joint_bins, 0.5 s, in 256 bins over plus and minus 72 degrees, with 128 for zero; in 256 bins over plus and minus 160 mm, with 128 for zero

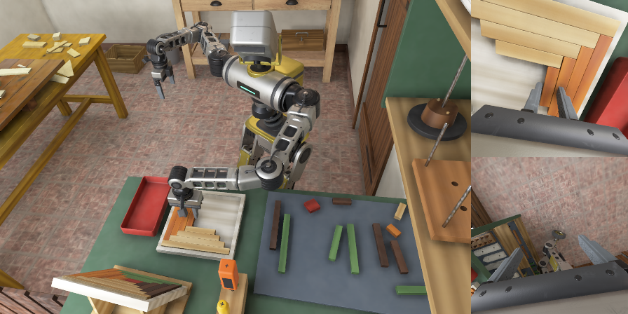R joints 90 120 -76 131 -81 101 -108, 198 -453 175, 0 0 -100, -87 -50 0, 110. L joints 79 19 -85 71 -100 88 87, 526 88 43, -1 0 -100, 58 -82 0, 30. Torso joints 428. Base. Camera 828 750 1049, -44 -53 -72, -71 70 -8

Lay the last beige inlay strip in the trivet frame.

128 128 128 128 128 128 128 255 130 129 129 130 129 131 129 69 128 128 128 128
